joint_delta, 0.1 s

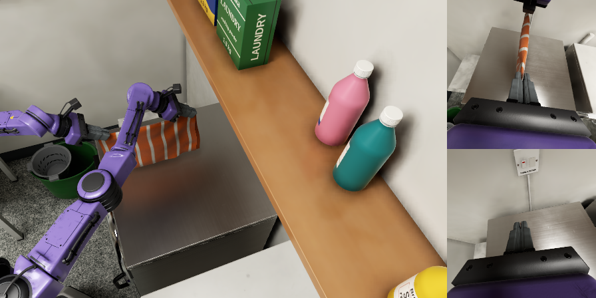R joints 94 9 79 28 28 82 52, 801 -300 274, 55 -57 -62, -72 -69 0, 3. L joints 74 21 110 97 -108 -68 -133, 589 -89 275, 55 -57 -62, -72 -69 0, 5. Torso joints 829. Camera 56 -666 1235, 55 17 -82, 39 -92 7

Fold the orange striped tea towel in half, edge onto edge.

R499566486609482515544497 L477488492511461500524498
